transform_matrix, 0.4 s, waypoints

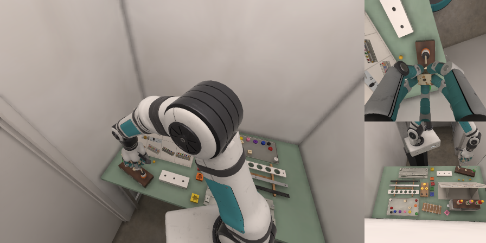R 417 341 204, 1 0 -100, 17 99 0, 22, tips 0 -18 147, 18 -6 147, 10 15 146, -12 17 148, -20 -6 147. Base. Camera 21 178 877, 69 -10 -72, -14 -99 0
matrix: -0.985 0.171 0.006 0.417 0.171 0.985 -0.001 0.341 -0.006 0.000 -1.000 0.204; gripper: 0.022; thumb: 0.000 -0.018 0.147; index: 0.018 -0.006 0.147; middle: 0.010 0.015 0.146; ring: -0.012 0.017 0.148; little: -0.020 -0.006 0.147
base: 0.000 0.000 0.000

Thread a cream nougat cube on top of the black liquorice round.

matrix: -0.990 0.136 0.024 0.412 0.137 0.990 0.018 0.339 -0.022 0.021 -1.000 0.188; gripper: 0.007; thumb: -0.001 -0.009 0.143; index: 0.007 0.001 0.141; middle: 0.000 0.003 0.137; ring: -0.001 -0.001 0.136; little: -0.002 0.004 0.136
